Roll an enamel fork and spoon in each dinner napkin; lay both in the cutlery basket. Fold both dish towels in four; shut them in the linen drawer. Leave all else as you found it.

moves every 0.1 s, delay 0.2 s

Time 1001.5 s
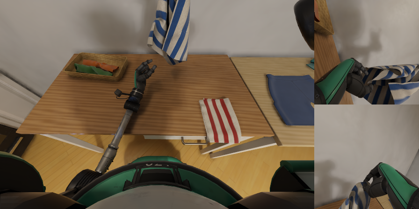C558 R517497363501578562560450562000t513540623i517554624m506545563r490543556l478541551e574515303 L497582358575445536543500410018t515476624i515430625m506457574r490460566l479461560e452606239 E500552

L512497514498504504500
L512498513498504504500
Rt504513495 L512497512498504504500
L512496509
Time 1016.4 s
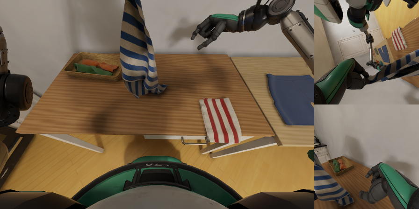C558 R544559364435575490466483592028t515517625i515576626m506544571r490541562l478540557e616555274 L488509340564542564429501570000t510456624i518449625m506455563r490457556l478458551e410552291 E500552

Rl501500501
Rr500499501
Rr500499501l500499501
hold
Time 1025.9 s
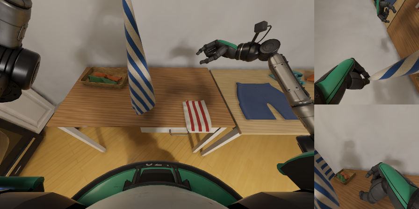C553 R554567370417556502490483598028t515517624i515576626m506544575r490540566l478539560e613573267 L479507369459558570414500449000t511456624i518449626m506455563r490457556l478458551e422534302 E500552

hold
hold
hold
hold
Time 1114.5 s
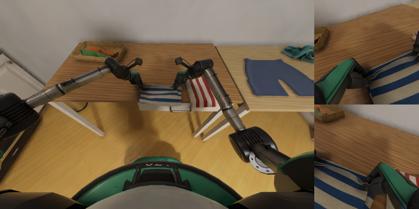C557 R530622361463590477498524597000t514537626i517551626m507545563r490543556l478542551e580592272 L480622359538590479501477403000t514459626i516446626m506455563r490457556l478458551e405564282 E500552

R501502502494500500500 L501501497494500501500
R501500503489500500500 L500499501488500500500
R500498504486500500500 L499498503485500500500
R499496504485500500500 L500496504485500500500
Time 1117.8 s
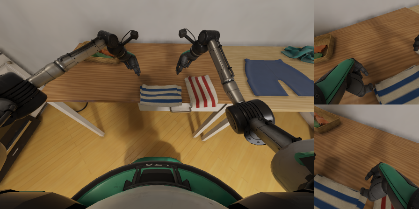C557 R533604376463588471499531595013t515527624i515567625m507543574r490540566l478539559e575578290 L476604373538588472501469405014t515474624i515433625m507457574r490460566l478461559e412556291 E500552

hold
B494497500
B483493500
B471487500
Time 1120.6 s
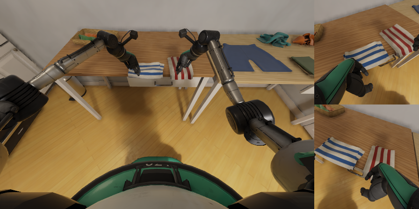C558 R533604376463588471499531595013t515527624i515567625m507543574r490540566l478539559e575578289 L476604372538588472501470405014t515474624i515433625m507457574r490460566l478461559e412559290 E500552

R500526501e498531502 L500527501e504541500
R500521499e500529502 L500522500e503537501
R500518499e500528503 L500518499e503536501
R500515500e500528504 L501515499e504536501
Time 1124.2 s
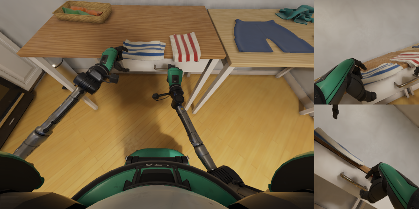C563 R520617365494558581500418558023t515521624i515573625m507543574r490540566l478539559e556604234 L466590357541567562500568426050t515498625i515409626m507456575r490460566l478461559e401586239 E500552

R497503502509501499500e508498515 L497499499506500500500
hold
hold
hold
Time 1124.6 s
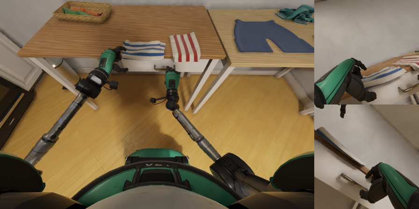C563 R518620366498543590499410543023t515521624i515573625m507543574r490540566l478539559e564603242 L464590357541559570500576435050t515498625i515409626m507456575r490460566l478461559e406590234 E500552

hold
hold
R500500500 L501500500
hold
hold
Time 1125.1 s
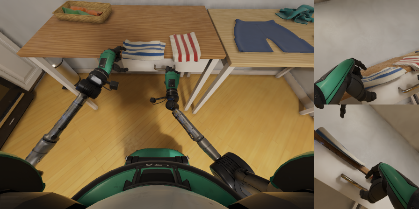C563 R518620366498543590499410543023t515521624i515573625m507543574r490540566l478539559e564603242 L464590357542558570501576436050t515498625i515409626m507456575r490460566l478461559e406591234 E500552

hold
R500503507e503498510
R500506513e505495519
R500507517
R500508516
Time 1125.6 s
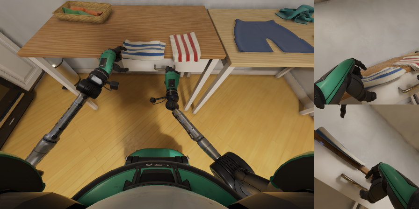C563 R518620367498543590499410543023t515521624i515573625m507543574r490540566l478539559e564603244 L465590357542558570501576436050t515498625i515409626m507456575r490460566l478461559e406591234 E500552

R500508515
R500507516
R499508517
R499508516
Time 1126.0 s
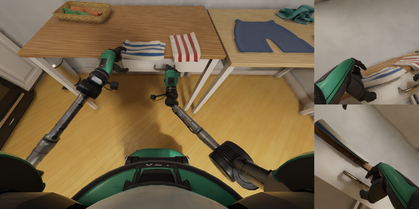C563 R518624374499543590499410543023t515521624i515573625m507543574r490540566l478539559e564601252 L465590357542558570501576436050t515498625i515409626m507456575r490460566l478461559e406591234 E500552

R499505510
R499501503
hold
hold
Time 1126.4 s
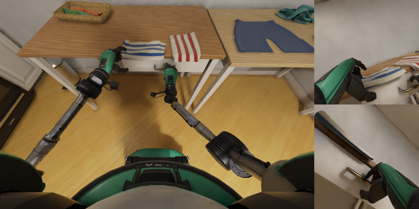C563 R518626380498543591499409542023t515521624i515573625m507543574r490540566l478539559e561599259 L465590357542558570501576435050t515498625i515409626m507456575r490460566l478461559e406591234 E500552

hold
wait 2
R500501499
hold
hold
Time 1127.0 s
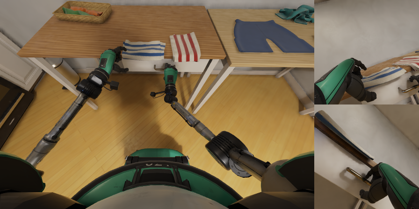C563 R518626380498543590499410543023t515521624i515573625m507543574r490540566l478539559e561599259 L465590357542558570501576435050t515498625i515409626m507456575r490460566l478461559e406591234 E500552

hold
Rt500505500i500496500
R500499500
hold
Rt500504500i500496500
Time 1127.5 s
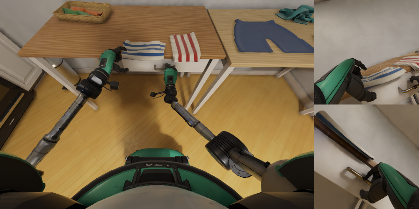C563 R518627380498543590499410543021t515522624i515573625m507543574r490540566l478539559e561599259 L465590357542558570501576436050t515498625i515409626m507456575r490460566l478461559e406591234 E500552

Rt500504500
Ri500496500
Rt500504500i500496500
Rt500504500i500496500
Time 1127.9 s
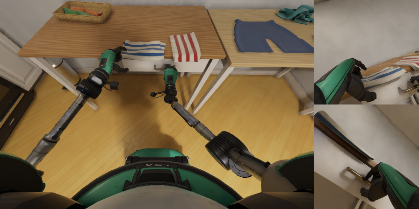C563 R518627380498543590499410543013t515527624i515568625m507543574r490540566l478539559e561599259 L465590357542558570501576436050t515498625i515409626m507456575r490460566l478461559e406591234 E500552

Ri500496500
Rt500504500i500496500
Rt500504500i500496500
Rt500504500i500496500
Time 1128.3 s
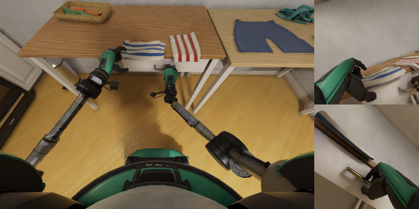C563 R518627380498543590499410543007t515532624i515564625m507543574r490540566l478539559e561599259 L465590357542558570501576436050t515498625i515409626m507456575r490460566l478461559e406591234 E500552

Rt500504500i501496500
Rt500504500i501496500
Rt500504500i501496500
Rt500504500i500496500
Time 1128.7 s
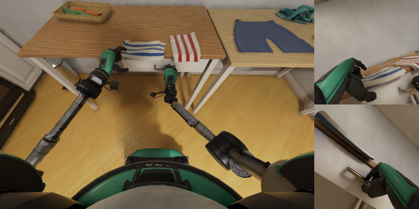C563 R518627380498543590499410543000t515536624i516559625m507543574r490540566l478539559e561599259 L465590357542558570501576436050t515498625i515409626m507456575r490460566l478461559e406591234 E500552

Rt500504500i500495500
Rt500503499i500496499
Rt501512495i502486494m500500498r500500498l501500498
Rt503524488i505474486m500500497r500500497
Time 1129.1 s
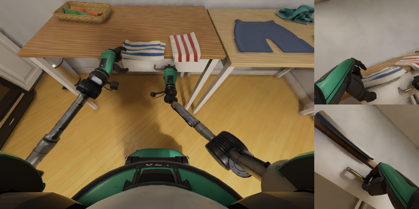C563 R518627380498543590499410543000t515541624i516556626m507543574r490540566l478539559e561599259 L465590357542558570501576436050t515498625i515409626m507456575r490460566l478461559e406591234 E500552

Rt504530483i507469481m500500497l501500497
Rm500500497r500500497
Rt504529484i506471483m500500497r500500497l501500498
R500499496m500500497r500500497l501500498
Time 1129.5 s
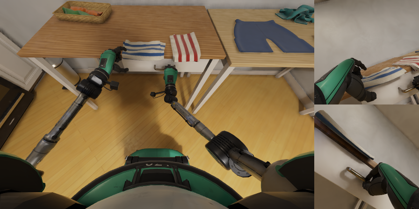C563 R518627380498543590499410543000t516544623i517553624m507543572r490540564l479539557e561599259 L465590357542558570501576435050t515498625i515409626m507456575r490460566l478461559e406591234 E500552

R500499492m500500497r500500497l500500498
R500499489m500500497l500500498
R500499487m500500497r500501497l500500498
R500499484m500500497l500501498
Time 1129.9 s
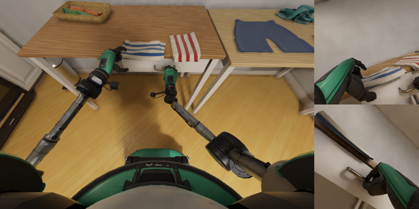C563 R518627379498543590499410543000t515544623i517552624m507543568r490540560l479539555e562599258 L465590357542558570501576435050t515498625i515409626m507456575r490460566l478461559e406591234 E500552

R500500480500500500500m500500497r500501498
R501500477499500500500m500501498l500501499
R501500476m500501498r499501499l500501499
R501500477499500500500m500501499
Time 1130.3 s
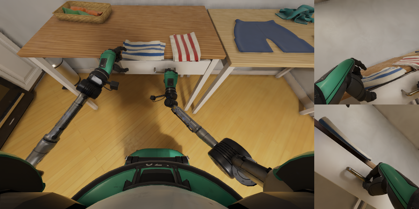C563 R518627373498543590499410543000t515544623i517552624m507544565r490541558l479540552e564601253 L465590357542558570501576435050t515498625i515409626m507456575r490460566l478461559e406591234 E500552

R501499478499500500500r500501499l500501499
R501499477498500500500r500501499e514502483
R501499476497500500500e516501483
R501499475496500500500r500501499
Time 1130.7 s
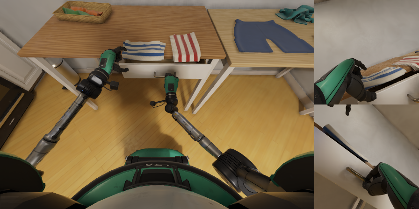C563 R518627364498545589499411545000t515544623i517552624m507545563r490542557l478541551e567603244 L465590357542558570501576435050t515498625i515409626m507456575r490460566l478461559e406591234 E500552

R501500475495500500500
R501500476495500500500
R501500476496500500500
R502500476496500500500
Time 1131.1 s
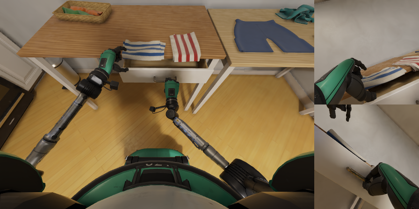C563 R518627354498550587499413550000t515544623i517552624m507545563r490543556l478542551e571603236 L465590357542558570501576435050t515498625i515409626m507456575r490460566l478461559e406591234 E500552

R502500476496500500500
R502500476496500499500
R502500476495500499500
R502500476495500500500
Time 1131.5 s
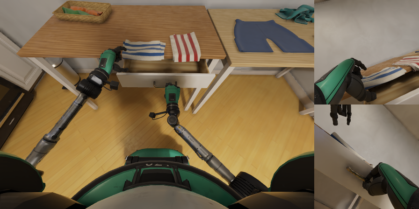C563 R518627345498555583499417555000t516544623i517552624m507545563r490543556l478542551e573603227 L465590357542558570501576435050t515498625i515409626m507456575r490460566l478461559e406591234 E500552

R502500476496501500500
R502499476496501500500
R502499476496500500500
R502499481496500500500
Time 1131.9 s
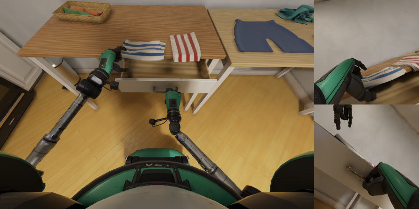C563 R518627335499561579499421561000t515544623i517552624m507545563r490543556l478542551e574602218 L465590357542558570501576435050t515498625i515409626m507456575r490460566l478461559e406591234 E500552

R502499489
hold
R501499500
hold
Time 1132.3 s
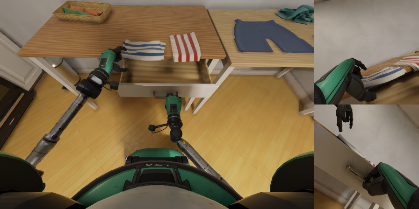C563 R519627327499565576499424565000t515544623i517552624m507545563r490543556l478542551e575600211 L465590357542558570501576436050t515498625i515409626m507456575r490460566l478461559e406591234 E500552

R501499497
R501499491499500500500
R501499486497500500500
R501499484496500500500
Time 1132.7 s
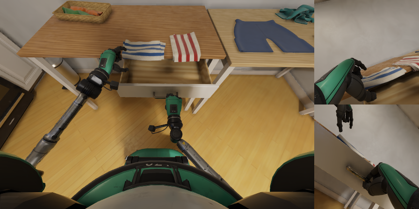C563 R519627327499565576498424565000t515544623i517552624m507545563r490543556l478542551e575600211 L465590357542558570501576435050t515498625i515409626m507456575r490460566l478461559e406591234 E500552

R502499484497500500500
R502500484497500500500
R502500484497500500500
R501500484497500500500
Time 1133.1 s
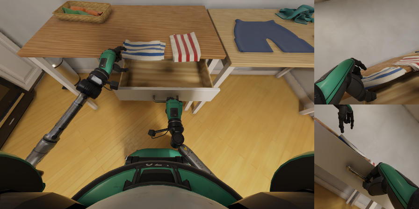C563 R519627320499569573498427569000t515544623i517552624m507545563r490543556l478542551e576599206 L465590357542558570501576436050t515498625i515409626m507456575r490460566l478461559e406591234 E500552

R501499483497500500500
R501499483497500500500
R501499483497500500500
R501499484497500500500
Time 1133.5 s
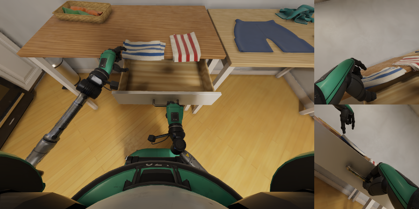C563 R519627314499572569498431572000t515544623i517552624m507545563r490543556l478542551e577596201 L465590357542558570501576435050t515498625i515409626m507456575r490460566l478461559e406591234 E500552

R501499484496500500500
R501499483496501500500
R501499483497501500500
R501499483497500500500
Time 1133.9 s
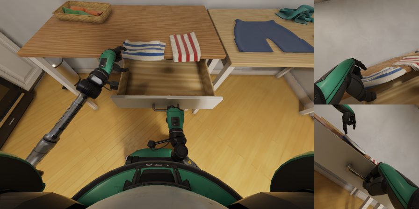C563 R519627307499575566498434575000t515544623i517552624m507545563r490543556l478542551e578594197 L465590357542558570501576435050t515498625i515409626m507456575r490460566l478461559e406591234 E500552

R501499487
R501499493499500500500
hold
hold
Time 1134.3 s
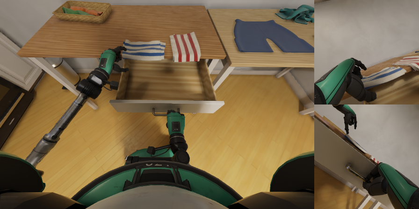C563 R519628302499578563498437578000t515544623i517552624m507545563r490543556l478542551e580591192 L465590357542558570501576436050t515498625i515409626m507456575r490460566l478461559e406591234 E500552

R501498500t503522489i504477488
Rt501508497i501492497
Rt500499500i500501500
R501497499t500499500
R501493496t500499500i500501500
R501489493499500500500t500494500i499505500m500499503r500499502l500499502
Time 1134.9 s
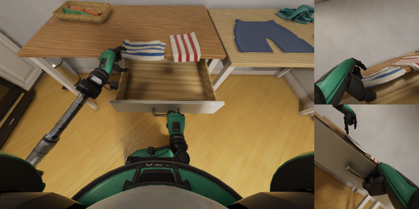C563 R519627301499578563498437578000t515543623i517553625m507545563r490543556l478542551e580591192 L465590357542558570501576435050t515498625i515409626m507456575r490460566l478461559e406591234 E500552

R500487491t500486500i498513500m500500504r500499503l500499503
R500486490499500500500t500485500i498514500m500497506r500498507l501497504
R500487490i499511500m500499506r500500505l501499505
R500489491t500496500i500502500m499501504r500499503
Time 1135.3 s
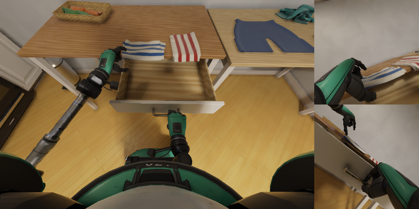C563 R520624299499578562498438578003t515534624i516561625m507544565r490542557l478541552e580589190 L465590357542558570501576435050t515498625i515409626m507456575r490460566l478461559e406591234 E500552

R500493495t500501500m499501504r500500502l500500503
R500497498i500497500r500500502
Rm500500502r500500502l500500502
Rm500500502r500500502
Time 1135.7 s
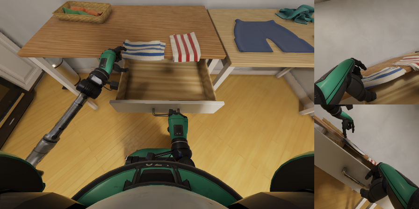C563 R520619296499579562498438579017t515525624i515569625m506544571r490541563l479540557e581586187 L465590357542558570501576436050t515498625i515409626m507456575r490460566l478461559e406591234 E500552

L500500500
R500497500r500499502e496497497 L500501500
R500493500e494493495 Le503494498
R500487500e494488495 L500501500e505490497
R500484500e494485495 Le508488495
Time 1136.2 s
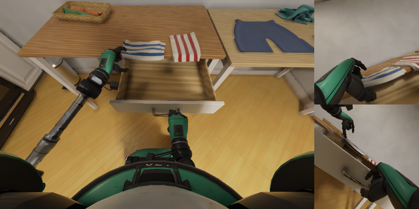C563 R520619296499579562498438579015t515526624i515568625m506543574r490540565l478540559e581586187 L465590358542558570501576435050t515498625i515409626m507456575r490460566l478461559e407591234 E500552

R500482500e494483495 Le511487494
R500482500e494482495 Le511486494
R500482500e494482495 L500500499e511485495
R500483500e494483495 Le510487496
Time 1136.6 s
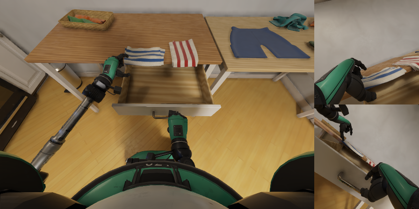C561 R519620299499579562498438579015t515526624i515568625m506543574r490540566l478540559e579588188 L464597361542558570501577436050t515498625i515409626m507456575r490460566l478461559e409593235 E500552

R500486500e494485495 L500499500e508489497
R500490499e494489495 Le506491498
R500494499e495492495
R500498500e496497497
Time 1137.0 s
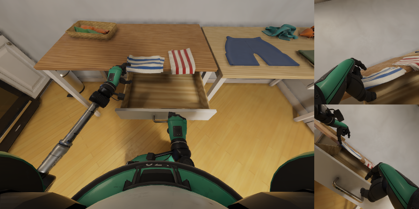C559 R519622303499579562498438579015t515526624i515568625m506543574r490540566l478540559e576589189 L464606364542558570501577436050t515498625i515409626m507456575r490460566l478461559e413596237 E500552

hold
hold
hold
hold
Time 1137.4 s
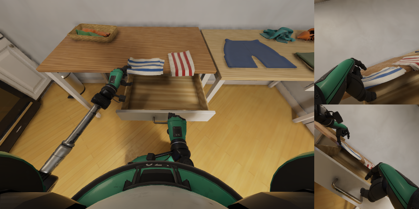C558 R519622303499579562498438579015t515526624i515568625m506543574r490540566l478540559e574589189 L464608365542558570501576435050t515498625i515409626m507456575r490460566l478461559e414597238 E500552

R499492507500499502500t500494500i500506500 L500499501
R499486514500498503500t500488500i500511500 L500499502t500495500i500505500m500500499
R498483520501497504500t500484500i500516500 L501500504t500499500i500502500m499500500
R497484523501496505500t500485500i500515500 L501500504501499500500t500497500i500503500
